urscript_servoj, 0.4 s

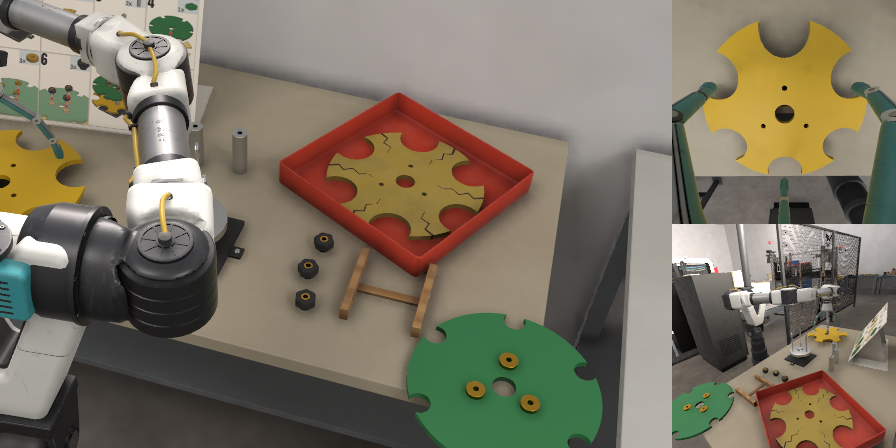R joints 96 -14 -95 54 -87 87 15, 521 263 76, 1 0 -100, -61 -79 0, 175, tips 0 -111 190, 96 55 191, -95 55 191. Torso joints 293. Base. Camera -632 -438 1140, 73 6 -68, 14 -99 7
servoj([1.6769, -0.2407, -1.6497, 0.9407, -1.5113, 1.5124, 0.2626])
rq_move(0)
set_thumb([0.000, -0.111, 0.190])
set_index([0.096, 0.055, 0.191])
set_middle([-0.095, 0.055, 0.191])
set_torso([0.293])
set_base([0.000, 0.000, 0.0000])

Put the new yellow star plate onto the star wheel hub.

servoj([1.6554, -0.2390, -1.6627, 0.9347, -1.5216, 1.4941, 0.2469])
set_index([0.095, 0.055, 0.190])
set_middle([-0.095, 0.056, 0.191])
